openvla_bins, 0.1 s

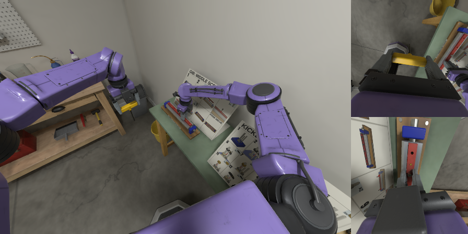R 56 -3 790, 0 65 76, -61 60 -52, 18. L -221 -51 571, -1 65 76, 75 -50 43, 83. Base. Camera 688, 0 -65 -76

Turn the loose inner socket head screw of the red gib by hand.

128 128 128 128 128 127 1 128 128 128 128 128 128 199 128 128 128
